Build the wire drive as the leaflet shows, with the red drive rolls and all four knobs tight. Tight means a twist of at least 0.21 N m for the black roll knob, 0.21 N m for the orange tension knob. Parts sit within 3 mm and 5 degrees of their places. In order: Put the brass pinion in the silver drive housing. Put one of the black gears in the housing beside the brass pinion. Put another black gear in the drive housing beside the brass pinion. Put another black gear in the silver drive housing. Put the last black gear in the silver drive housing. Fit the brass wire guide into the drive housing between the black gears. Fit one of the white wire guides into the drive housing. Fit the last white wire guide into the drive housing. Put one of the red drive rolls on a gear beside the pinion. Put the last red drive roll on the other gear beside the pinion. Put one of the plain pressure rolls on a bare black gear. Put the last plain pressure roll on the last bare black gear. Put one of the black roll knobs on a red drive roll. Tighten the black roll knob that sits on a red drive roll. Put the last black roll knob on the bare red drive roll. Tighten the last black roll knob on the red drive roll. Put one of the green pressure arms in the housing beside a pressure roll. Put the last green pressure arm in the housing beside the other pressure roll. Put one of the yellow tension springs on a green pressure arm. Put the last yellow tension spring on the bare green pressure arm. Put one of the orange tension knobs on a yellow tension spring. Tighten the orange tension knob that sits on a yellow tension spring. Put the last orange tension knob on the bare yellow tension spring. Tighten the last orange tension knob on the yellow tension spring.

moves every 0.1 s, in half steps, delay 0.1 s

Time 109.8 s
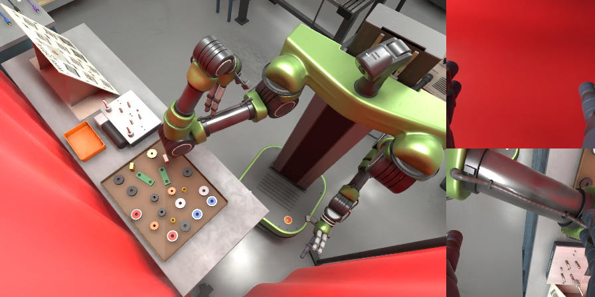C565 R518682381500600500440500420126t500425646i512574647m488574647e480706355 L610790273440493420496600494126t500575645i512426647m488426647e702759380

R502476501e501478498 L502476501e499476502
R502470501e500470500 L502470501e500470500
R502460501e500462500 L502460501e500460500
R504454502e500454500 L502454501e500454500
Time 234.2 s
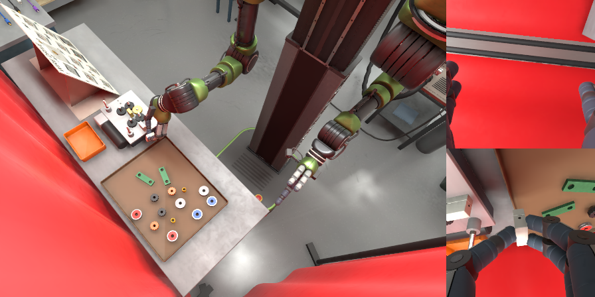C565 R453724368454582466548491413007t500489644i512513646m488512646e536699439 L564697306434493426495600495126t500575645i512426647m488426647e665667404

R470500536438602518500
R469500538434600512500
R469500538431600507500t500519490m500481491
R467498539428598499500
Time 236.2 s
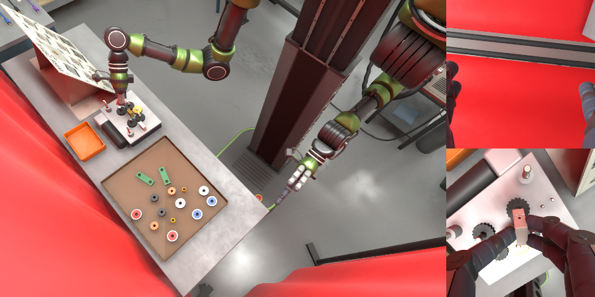C565 R422722403490599495494505600007t500488644i512512646m488512646e506697429 L564697306433493426495600495126t500575645i512426647m488426647e665667404

R465498536488600438500
R467510537495600443500
R471526532498594452500
R480542525500568470500
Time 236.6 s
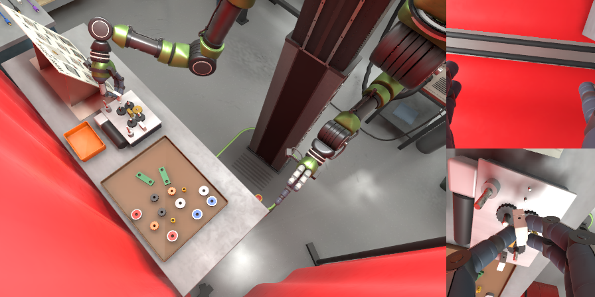C565 R417723409520597484553503585007t500488644i512512646m488512646e497694432 L564697306433493426495600495126t500575645i512426647m488426647e665667404

R491546514501540485500
R498534506
R502518501
hold
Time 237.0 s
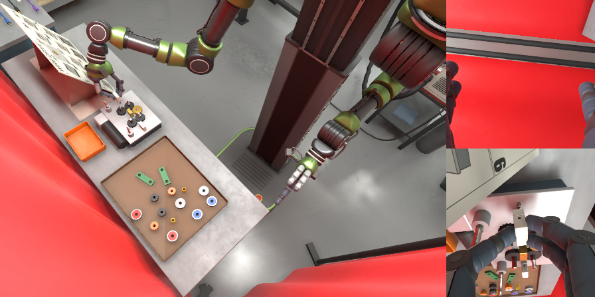C565 R415730412525594479572496569007t500488644i512512646m488512646e498694432 L564697306434493426495600495126t500575645i512426647m488426647e665667404

hold
R503498499
hold
hold
R503496499t500518492
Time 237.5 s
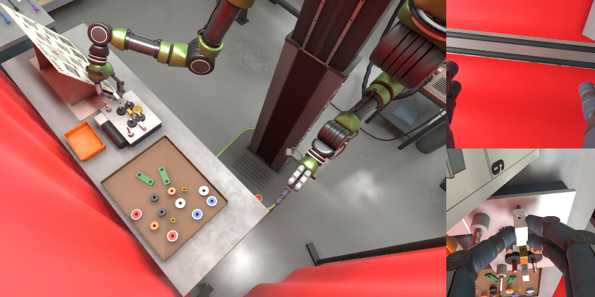C565 R415730411525595479572497569007t500488644i512512646m488512646e498694432 L564697306434493426495600495126t500575645i512426647m488426647e665667404

hold
hold
R503498499
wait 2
R503500499503500497500
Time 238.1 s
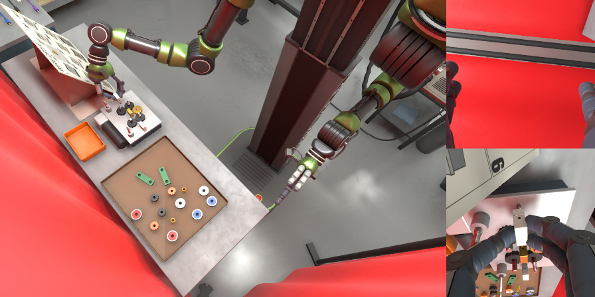C565 R415730411525595479572497569007t500488644i512512646m488512646e498694432 L564697306434493426495600495126t500575645i512426647m488426647e665667404

R503504499506500496500
R503506499506498496500
R502508501
R502510501503498499500
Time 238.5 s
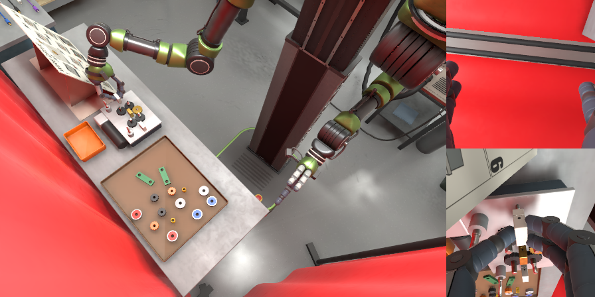C565 R415731411527594482571493570007t500488644i512512646m488512646e497694431 L564697306434493426495600495126t500575645i512426647m488426647e665667404

R502510501
R503508499
hold
hold
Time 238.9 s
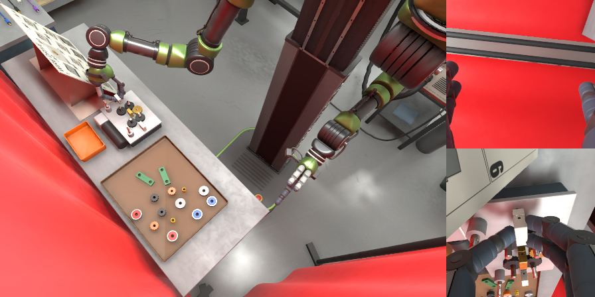C565 R415732411528595482571492570007t500488644i512512646m488512646e497694431 L564697306434493426495600495126t500575645i512426647m488426647e665667404

hold
R502506501
R502516501
R502522501
R503522499
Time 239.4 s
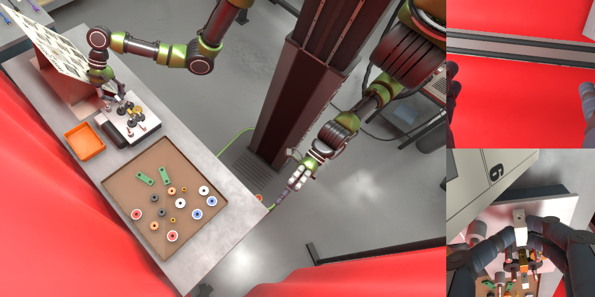C565 R415734411527595482571493570007t500488644i512512646m488512646e497694431 L564697306434493426495600495126t500575645i512426647m488426647e665667404

R503522499
Rt500521489i500483493m500483493
R503514499
R504506499
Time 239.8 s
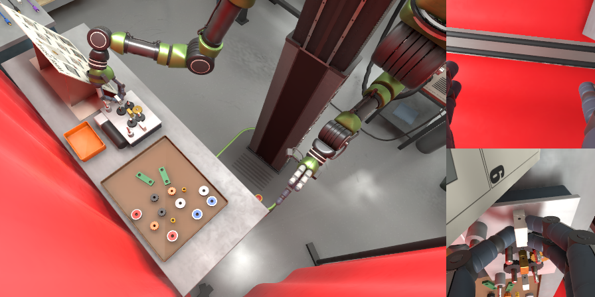C565 R415734411527595482571493570007t500489644i512512646m488512646e497694431 L565697306434493426495600495126t500575645i512426647m488426647e665667404

R504496499
R504488499
R504488499
hold
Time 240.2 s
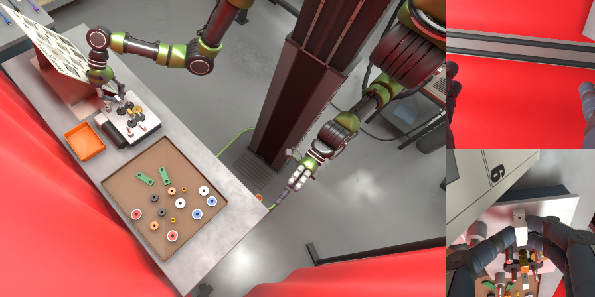C565 R415734411528594483571492570007t500488644i512512646m488512646e497694431 L564697306434493426495600495126t500575645i512426647m488426647e665667404

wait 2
Rt500511495i500491496m500491496
Rt500501500i500501500m500501500
Rt500499500i500502500m500502500
Rt500498500i500503500m500503500
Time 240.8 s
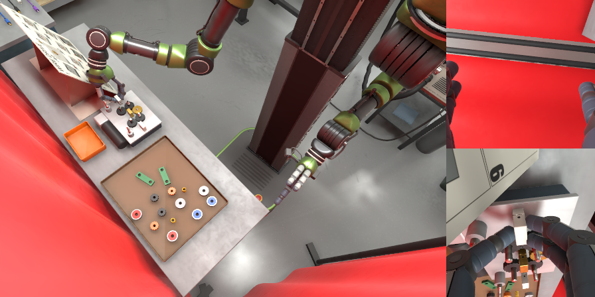C565 R415733411528594482571492570011t500486645i512514647m488514647e497694431 L564697306434493426495600495126t500575645i512426647m488426647e665667404

Rt500498499i500503500m500503500
Ri500502500m500502500
hold
hold
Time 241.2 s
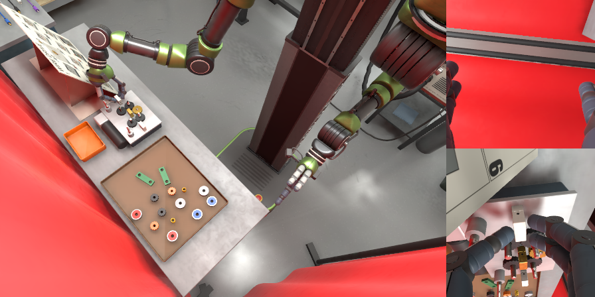C565 R415733411528595482571492570015t500484644i512516647m488516647e497694431 L564697306434493426495600495126t500575645i512426647m488426647e665667404

hold
Ri500501500m500501500
Rt500499501
Rt500498501
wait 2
R502478501t500491501i500508500m500509500
R503454499t500488501i500512500m500512500
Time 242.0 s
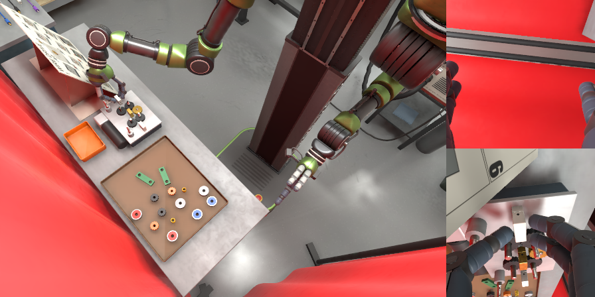C565 R415733411528594482571492570018t500482645i512517647m488517647e497694431 L564697306434493426495600495126t500575645i512426647m488426647e665667404

R505420493t500489500
R511404481502498501500
R525418448501490503500
R542448413502484505500t500499500
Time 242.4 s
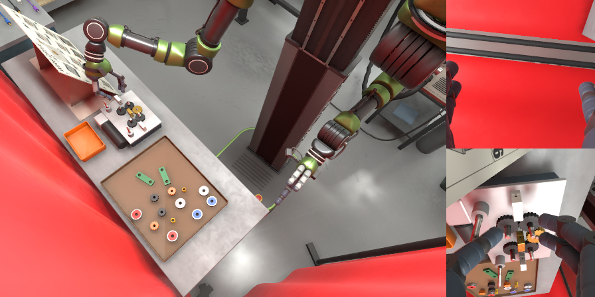C565 R416720409527595483571492570041t500471645i512528647m488528647e495693430 L564697306434493426495600495126t500575645i512426647m488426647e665667404

R556484388504480506500
R561502380504480506500
R562514378504478506500
R562516378504478508500
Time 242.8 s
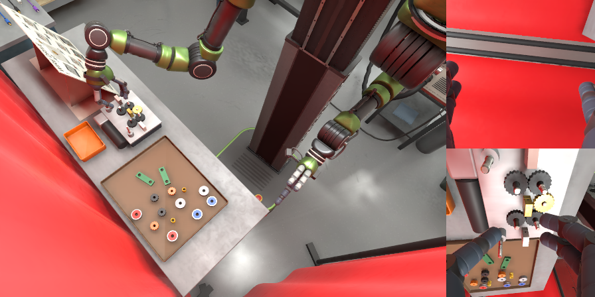C565 R425716391525596488563493578042t500470645i512529647m488529647e501695425 L564697306434493426495600495126t500575645i512426647m488426647e665667404

R561516380504478508500
R561516380501478509500
R561516380501478509500
R561516380501478509500
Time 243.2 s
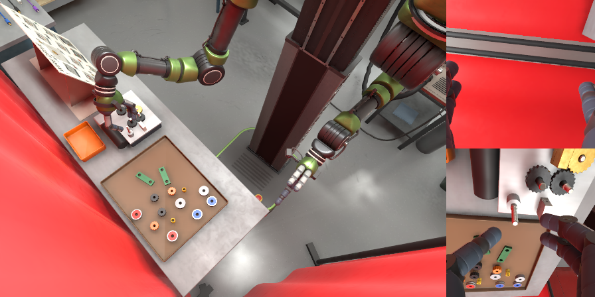C565 R435719370522597494552494585042t500470645i512529647m488529647e506696420 L564697306434493426495600495126t500575645i512426647m488426647e665667404

R561516380501478509500
R561514380501478509500
R560514381499478508500
R560514381499478508500
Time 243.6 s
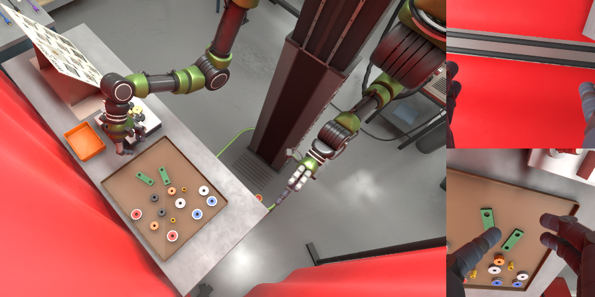C565 R445722349517599498540495591042t500470645i512529647m488529647e508695414 L564697306434493426495600495126t500575645i512426647m488426647e665667404

R558516381499478508500
R559516379499480508500
R561516380499480508500
R561514380499478508500
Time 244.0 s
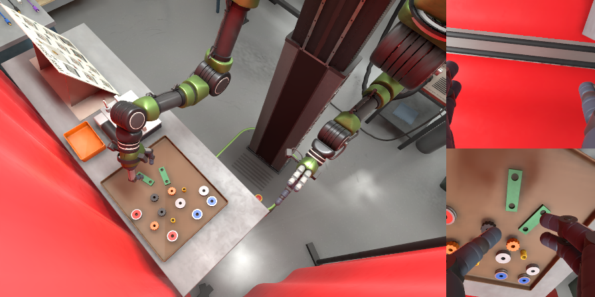C565 R455725328512599501528496596042t500470645i512529647m488529647e508693405 L564697306434493426495600495126t500575645i512426647m488426647e665667404

R560516381499478508500
R560514381498478510500
R560516381497478509500
R560514381497478509500
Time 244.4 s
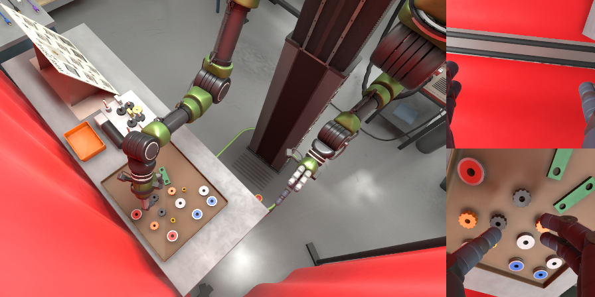C565 R465728307507600502516497599042t500470645i512529647m488529647e508689394 L564697306434493426495600495126t500575645i512426647m488426647e665667404

R559514383497478509500
R556516388497480508500
R545522412497484508500
R530528441498488506500
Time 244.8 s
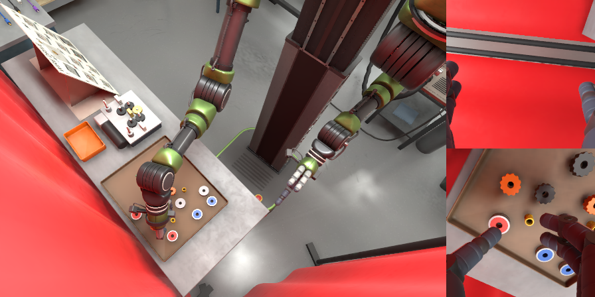C565 R475732287502600502503498600042t500470645i512529647m488529647e509683381 L564697306434493426495600495126t500575645i512426647m488426647e665667404

R517522472
hold
R502502501498500499500
hold
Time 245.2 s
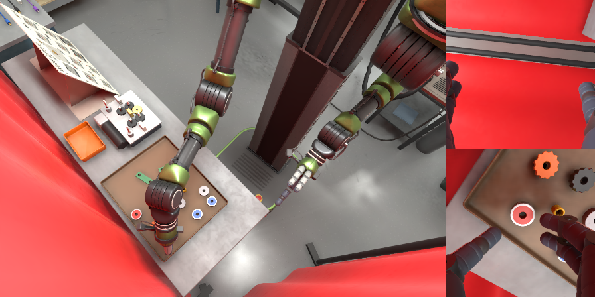C565 R478735281500600502499498600042t500470645i512529647m488529647e509681378 L564697306434493426495600495126t500575645i512426647m488426647e665667404

hold
hold
R499498502
R497498503
R496498505
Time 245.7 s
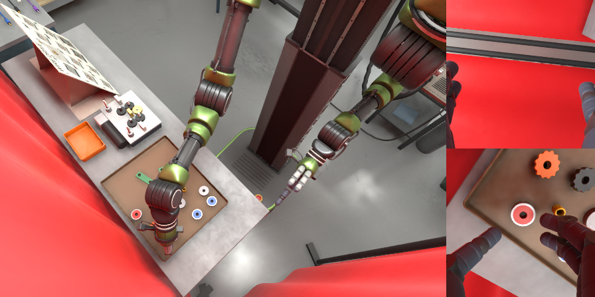C565 R478735281500600501499499600042t500470645i512529647m488529647e509681378 L564697306434493426495600495126t500575645i512426647m488426647e665667404

hold
hold
hold
R501518503
R501538504
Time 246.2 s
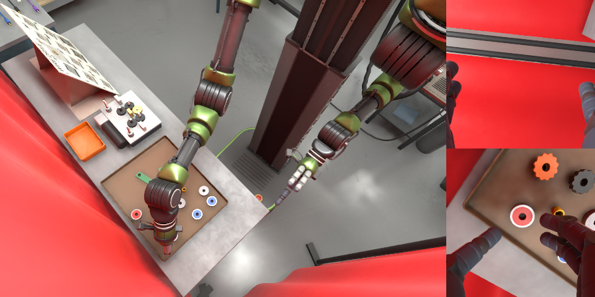C565 R477735281500600501499499600042t500470645i512529647m488529647e509681378 L564697306434493426495600495126t500575645i512426647m488426647e665667404

R502554505
R501556504
R501546504
R501534504
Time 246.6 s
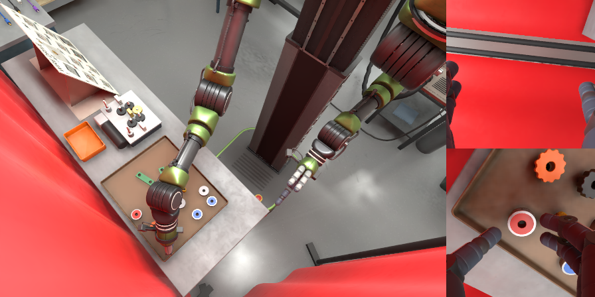C565 R477744282500600502499498600042t500470645i512529647m488529647e509681378 L564697306434493426495600495126t500575645i512426647m488426647e665667404

R501520503
hold
hold
hold
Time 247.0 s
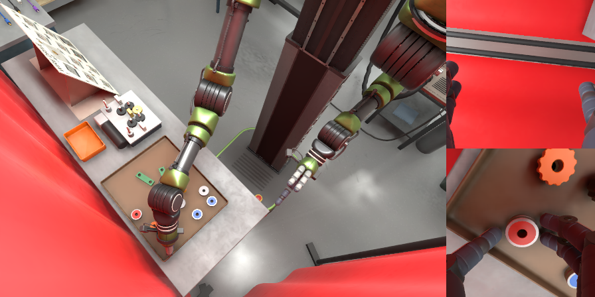C565 R477747282500600501499499600041t500471645i512529647m488529647e509681378 L564697306434493426495600495126t500575645i512426647m488426647e665667404

hold
Rt500504500i500495500m500495500
hold
Rt500504500i500495500m500495500
R501500504t500504500i500495500m500495500
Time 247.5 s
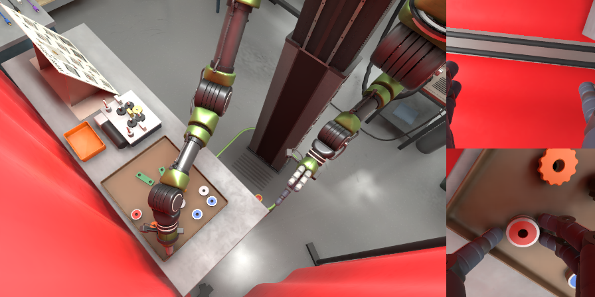C565 R478747281500600501499499600035t500473645i512525647m488525647e509681378 L564697306434493426495600495126t500575645i512426647m488426647e665667404

Rt500504500i500495500m500495500
Rt500499500i500495500m500495500
Rt500502499i500498499m500498499
Rt500506498i500496498m500496498
Rt500510497i500495498m500495498
hold
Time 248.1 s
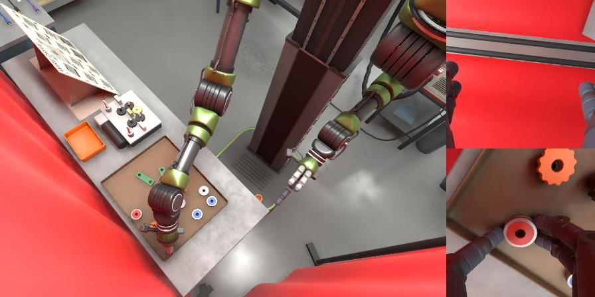C565 R478747282500600501499499600031t500474645i512522646m488522646e509681378 L564697306434493426495600495126t500575645i512426647m488426647e665667404

R501492503
R501478503
R494464517500502500500
R484454545500504500500m500494498
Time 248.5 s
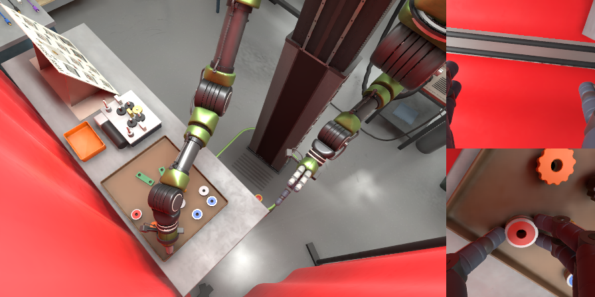C565 R478746282500600501499499600029t500476644i512522646m488522646e509682379 L564697306434493426495600495126t500575645i512426647m488426647e665667404

R472458582500506500500
R463464608500508500500
R459472624500510500500
R455476628500510500500
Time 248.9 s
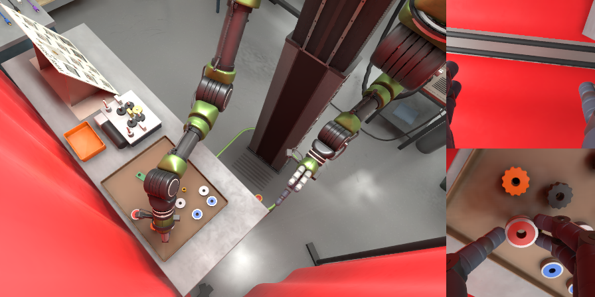C565 R473739295500600501503499600029t500476644i512522646m488522646e511689392 L564697306433493426495600495126t500575645i512426647m488426647e665667404

R455478630500510500500
R455480630500510500500
R457480631502510501500
R457478629503510499500
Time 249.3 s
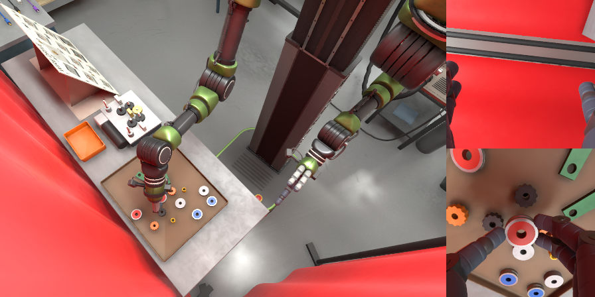C565 R465735317500600500509500600029t500476644i512522646m488522646e514695408 L564697306433493426495600495126t500575645i512426647m488426647e665667404

R455478628503510499500
R455478628501512498500
R455478630502512501500
R455478630502510501500
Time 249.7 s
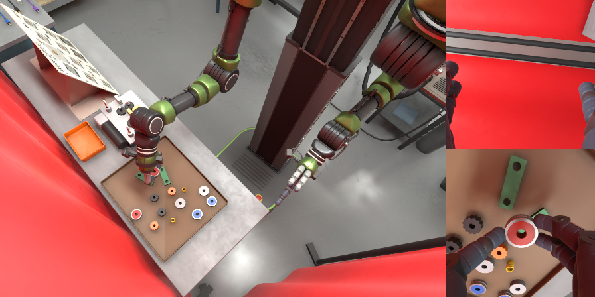C565 R457732339501600500516500599029t500476644i512522646m488522646e518698419 L564697306433493426495600495126t500575645i512426647m488426647e665667404

R455478628502510501500
R455480628502510501500
R455478628502510501500
R455478628502510501500
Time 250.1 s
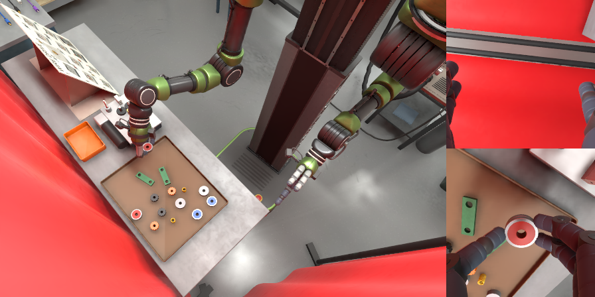C565 R450728362500600501522499598029t500476644i512522646m488522646e521699425 L564697306433493426495600495126t500575645i512426647m488426647e665667404

R455478628500510500500
R456480627502512501500
R460488611502510501500
R469502585
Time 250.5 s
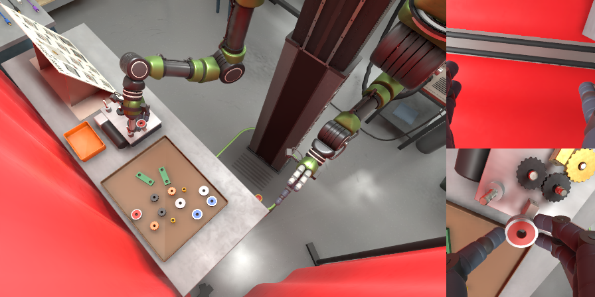C565 R442725384500600500528500596029t500476644i512522646m488522646e522699428 L564697306433493426495600495126t500575645i512426647m488426647e665667404

R480512555502504501500
hold
hold
hold
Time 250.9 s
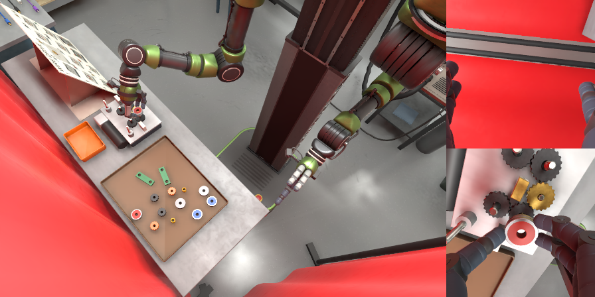C565 R439726393500600501530499595029t500476644i512522646m488522646e523699429 L564697306434493426495600495126t500575645i512426647m488426647e665667404

hold
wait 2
R503500499
hold
hold
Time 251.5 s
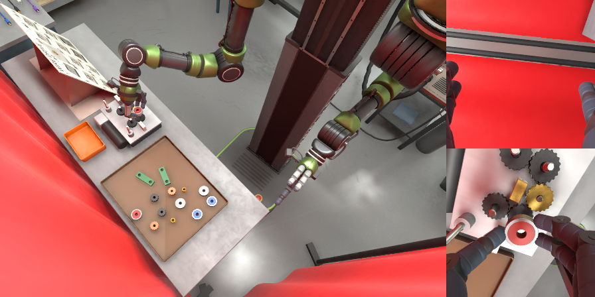C565 R439726393500600501530499595029t500476644i512522646m488522646e523699429 L564697306434493426495600495126t500575645i512426647m488426647e665667404

hold
R500504500501500498500
R500510500
R500514500
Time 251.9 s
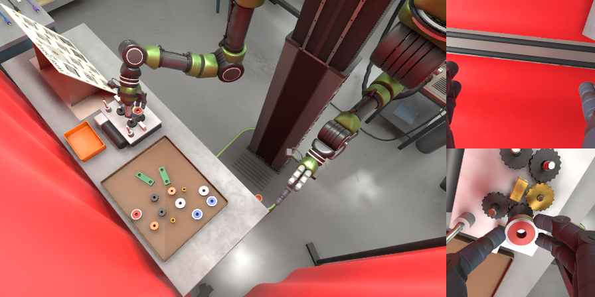C565 R439727393501600501530498595029t500476644i512522646m488522646e522699429 L564697306434493426495600495126t500575645i512426647m488426647e665667404

R500514500
hold
hold
R502500501t500507499i500494499
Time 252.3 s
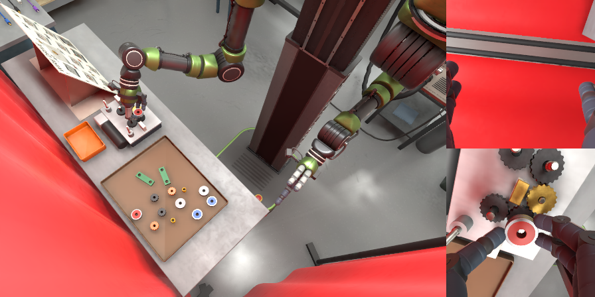C565 R438729393501600501530498595029t500476644i512522646m488522646e523699429 L564697306434493426495600495126t500575645i512426647m488426647e665667404

hold
hold
R502512501
R500524500
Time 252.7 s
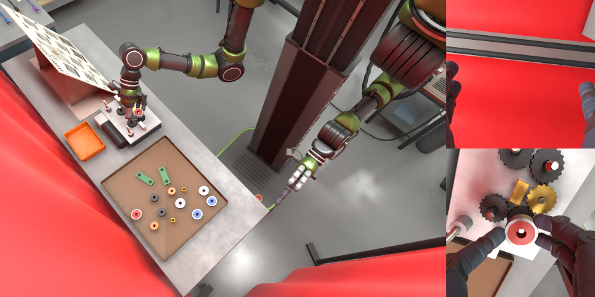C565 R439729393501600501530498595029t500476645i512522647m488522646e523699429 L564697306434493426495600495126t500575645i512426647m488426647e665667404

R502532501
R500526500
R502516501
hold
